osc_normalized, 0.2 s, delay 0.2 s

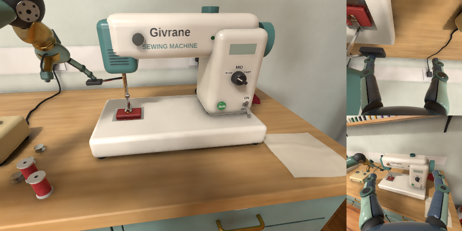R 337 8 394, 44 89 -10, 90 -44 0, 83, tips 0 -50 96, 0 49 97. L 271 480 167, 39 40 -83, -71 71 0, 83, tips 0 50 96, 0 -50 97. Camera 103 56 298, 69 52 -51, 61 -79 0

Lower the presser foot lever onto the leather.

[0.000, 0.000, 0.000, 0.000, 0.000, 0.000, -1.00, 0.000, 0.000, 0.000, 0.000, 0.000, 0.000, -0.002, -0.003, -0.015, 0.000, 0.000, 0.000, -1.00, 0.000, 0.000, 0.000, 0.000, 0.000, 0.000]
